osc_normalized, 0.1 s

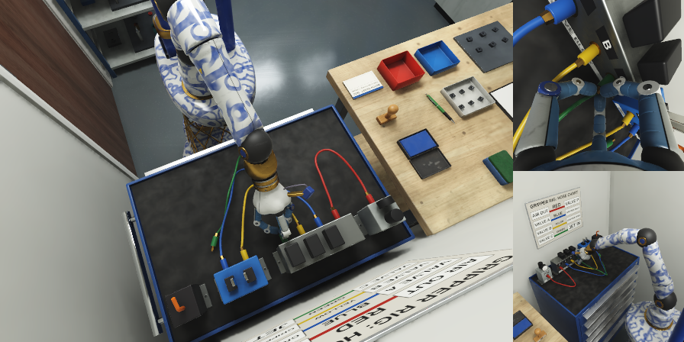R 688 13 51, 66 -1 -75, 37 -86 34, 7, tips 0 -12 133, 10 6 130, -9 8 133. Base. Camera 767 -82 786, -33 13 -94, 40 92 -1

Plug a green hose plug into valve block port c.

[-0.028, 0.001, 0.000, 0.000, 0.000, 0.000, 0.62, 0.000, -0.007, -0.010, 0.000, 0.000, 0.000, -0.016, -0.002, -0.004, -0.003, 0.000, 0.000]
